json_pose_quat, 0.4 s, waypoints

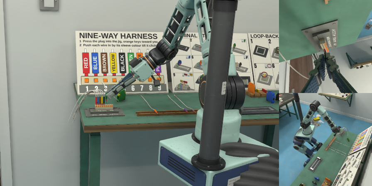R 525 87 75, 27 72 -64, -94 35 0, 5. Base. Camera -752 818 520, 79 -54 -28, -55 -83 5
{"arm": {"position": [0.525, 0.087, 0.075], "rotation": [0.351, -0.515, 0.743, 0.242], "gripper": 0.005}, "base": [0.000, 0.000, 0.000]}

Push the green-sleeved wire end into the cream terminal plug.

{"arm": {"position": [0.525, 0.088, 0.073], "rotation": [0.350, -0.515, 0.744, 0.242], "gripper": 0.000}}
